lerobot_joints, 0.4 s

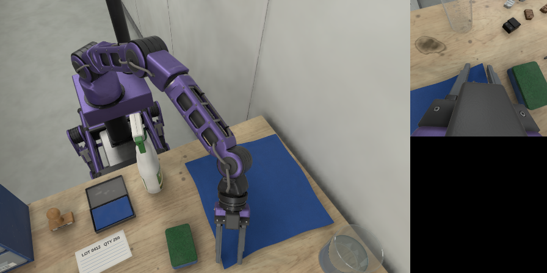R joints -27 56 -17 57 -26 43 65, 779 139 24, 58 -32 -75, -48 -87 0, 40. Torso joints 45. Camera 915 10 751, -54 26 -80, 43 90 0
{"j1.pos": -27.1, "j2.pos": 56.1, "j3.pos": -16.6, "j4.pos": 56.5, "j5.pos": -25.6, "j6.pos": 42.8, "j7.pos": 65.2, "grip.pos": 50, "t1.pos": 45.3}

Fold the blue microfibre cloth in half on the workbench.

{"j1.pos": -27.3, "j2.pos": 56.8, "j3.pos": -17.0, "j4.pos": 57.2, "j5.pos": -25.7, "j6.pos": 41.7, "j7.pos": 65.9, "grip.pos": 50, "t1.pos": 45.3}
